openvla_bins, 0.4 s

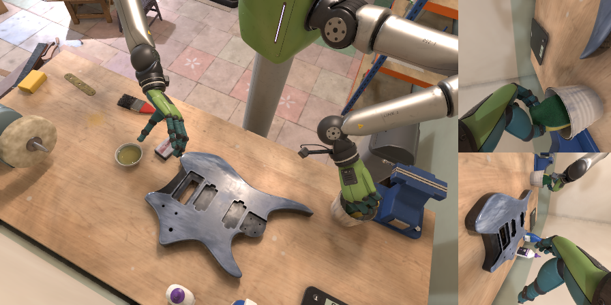R -181 -21 705, -33 94 8, 92 34 -16, 96, tips 15 -9 124, 21 103 125, 4 104 125, -12 104 122, -28 101 104. L 366 128 711, 74 45 50, 19 -85 49, 33, tips 15 -16 125, 24 -65 126, 6 -64 127, -10 -41 65, -22 -39 59. Camera 788, 7 -50 -86

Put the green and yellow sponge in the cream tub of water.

128 128 128 128 128 128 255 128 128 128 128 128 128 128 128 128 128 128 128 128 128 128 127 135 140 128 128 128 97 127 137 129 129 117 130 128 116 129 128 128 128 128 128 129
